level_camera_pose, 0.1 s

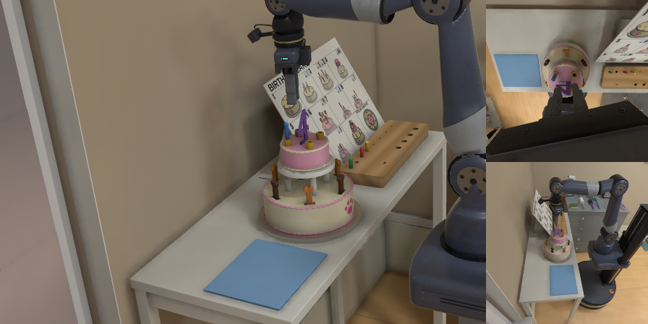R 49 600 1648, -1 100 0, 24 0 97, 22. Base. Camera 1740, -4 41 91, 99 11 0
R512650662499600500524500597022 B500500500

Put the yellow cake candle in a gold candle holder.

R520650672499600500524500597022
